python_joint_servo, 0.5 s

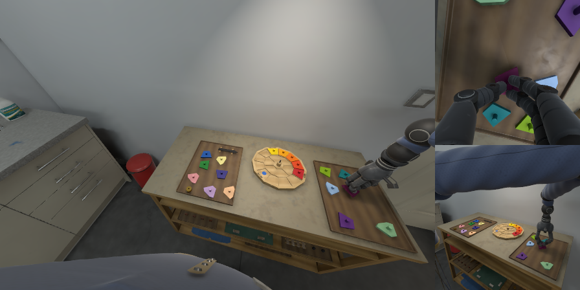R joints 108 59 -126 102 -68 4 21, 715 -490 45, 0 0 -100, -34 94 0, 0, tips 0 -13 176, 15 11 178, -15 8 177. Torso joints 707. Base. Camera 133 20 706, 67 25 -70, 35 -94 -1
arm.servo_j([1.877, 1.031, -2.203, 1.782, -1.178, 0.072, 0.367])
arm.gripper.move(0.000)
arm.move_thumb(0.000, -0.013, 0.176)
arm.move_index(0.015, 0.011, 0.178)
arm.move_middle(-0.015, 0.008, 0.177)
torso.move(0.707)
base.move(0.000, 0.000, 0.000)

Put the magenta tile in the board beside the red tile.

arm.servo_j([1.938, 1.012, -2.196, 1.826, -1.229, 0.100, 0.282])
arm.move_thumb(0.000, -0.010, 0.175)
arm.move_index(0.015, 0.007, 0.177)
arm.move_middle(-0.015, 0.007, 0.176)
